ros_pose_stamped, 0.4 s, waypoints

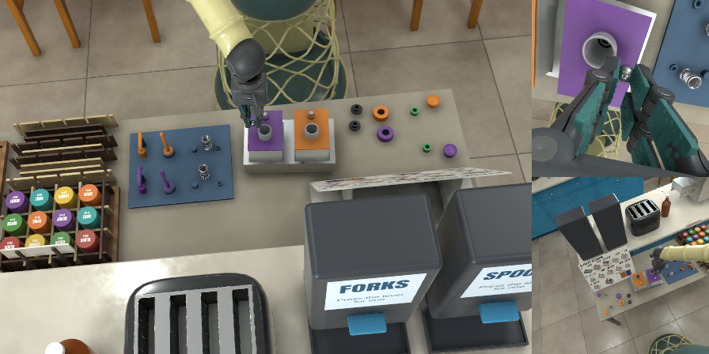R 689 -78 974, 1 0 -100, -7 -100 0, 14. Camera 1534 -13 2289, -46 -3 -89, 5 100 -5
pose: {position: {x: 0.6885, y: -0.0780, z: 0.9738}, orientation: {x: 0.999, y: -0.035, z: 0.003, w: 0.001}}
gripper: {position: 0.0137}

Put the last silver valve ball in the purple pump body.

pose: {position: {x: 0.6943, y: -0.0520, z: 0.9585}, orientation: {x: 1.000, y: -0.026, z: 0.003, w: -0.003}}
gripper: {position: 0.0080}
